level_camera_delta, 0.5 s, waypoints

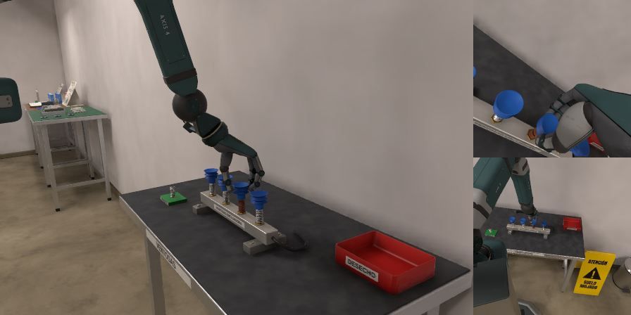R -2 295 894, 0 100 0, 95 0 30, 35, tips 15 20 125, 21 69 126, 4 70 126. Base. Camera 415, -1 24 97, 100 4 0

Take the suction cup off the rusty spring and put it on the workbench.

R500496499500500500481t502530491i499483495m500490496
